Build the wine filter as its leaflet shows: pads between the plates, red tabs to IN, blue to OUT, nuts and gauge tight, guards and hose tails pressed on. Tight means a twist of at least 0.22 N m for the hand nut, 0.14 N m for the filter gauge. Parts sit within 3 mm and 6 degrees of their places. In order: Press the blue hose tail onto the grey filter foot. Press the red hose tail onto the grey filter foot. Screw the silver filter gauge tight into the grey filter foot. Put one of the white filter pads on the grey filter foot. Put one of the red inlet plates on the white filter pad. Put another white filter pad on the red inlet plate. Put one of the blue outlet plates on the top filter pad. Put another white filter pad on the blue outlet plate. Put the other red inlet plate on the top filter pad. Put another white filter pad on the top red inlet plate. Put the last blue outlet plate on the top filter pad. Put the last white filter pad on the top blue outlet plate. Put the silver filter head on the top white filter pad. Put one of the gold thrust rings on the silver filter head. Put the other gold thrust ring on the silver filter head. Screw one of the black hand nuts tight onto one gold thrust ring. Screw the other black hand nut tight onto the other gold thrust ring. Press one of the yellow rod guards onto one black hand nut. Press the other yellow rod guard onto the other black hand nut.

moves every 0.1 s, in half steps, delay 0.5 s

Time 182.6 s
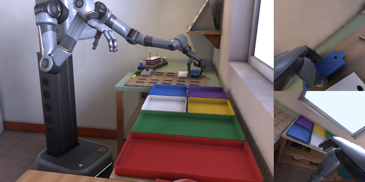C516 R459541570500600498588499453096t517487622i529606623m506607625r482607621e388564590 L592588672500600500402500520051t517487624i527420625m506420624r487460563e491540728

L499496501
L491480511501502501500e499492523
L480464525r500499499
L465454547500504500500
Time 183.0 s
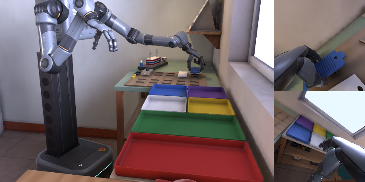C516 R459541570500600498588499453096t517487622i529606623m506607625r482607621e388564590 L592586672500600500402500520051t516487624i527421625m506420625r487460560e492539728

L452452565
L444456578499506501500
L441464583499510501500
L438470586500510500500
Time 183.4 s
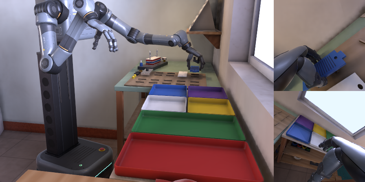C516 R460541570500600498588499453096t517487622i529606623m506607625r482607621e388564590 L590582674499600500402499521051t516487624i527421625m506420625r487458557e491538733

L436472589501510501500
L434474590500510503500
L434478590500508503500
L434480590501508501500
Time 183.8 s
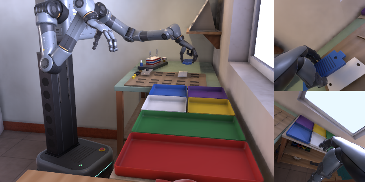C516 R459541571500600498589499453096t517487622i529606623m506607625r482607621e389564590 L579573690500600499403500526051t516487623i527420625m506420625r487458557e483538752

L436478589500510500500
L437478590499508501500t503478496r500499499
L437478590500508503500
L436478589501508501500
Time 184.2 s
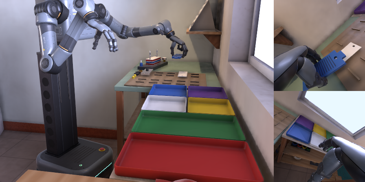C516 R459541570500600498589499453096t517487622i529606623m506607625r482607621e389564590 L565568709500600499405500532051t516487623i527420625m506420625r487458557e468533770

L436480589501508501500
L438484589501508501500
L441486586500508500500
L447490578499506501500
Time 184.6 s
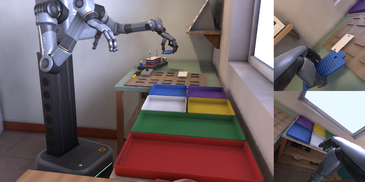C516 R459541570500600498589499453096t517487622i529606623m506607625r482607621e389564590 L551563728500600499408501538051t517487623i527420625m506420625r486457556e450528782

L455496565500504503500
L468506550501504501500
L481514532
L491516517
